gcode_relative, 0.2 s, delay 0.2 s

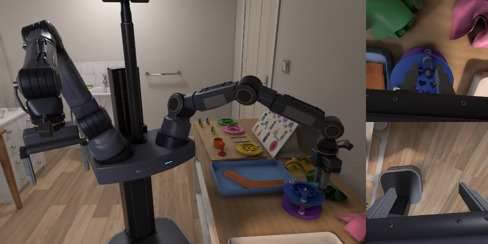R 411 -344 1099, 0 0 -100, 0 -100 0, 110. L 596 494 874, 0 0 -100, 91 -41 0, 28. Base. Camera 1014 -330 1410, -82 46 -34, 50 87 -3

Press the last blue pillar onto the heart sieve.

T1 G91 G1 X-0.3 Y-0.3 Z0.0
T2 G91 G1 X-30.0 Y5.4 Z21.1
